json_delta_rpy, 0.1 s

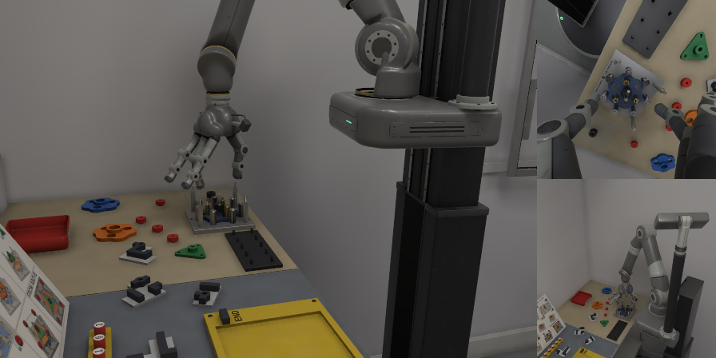R 415 -143 122, 0 0 -100, 81 59 0, 97, tips 0 -61 176, 30 121 160, 0 59 178, -30 125 157. Base. Camera 500 1081 467, -16 -95 -28, -99 16 2

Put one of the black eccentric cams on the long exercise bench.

{"arm": {"position": {"x": -0.2, "y": -0.2, "z": -2.7}, "grip": 0.49, "middle": {"middle_x": 0.0, "middle_y": -1.9, "middle_z": 0.0}}}
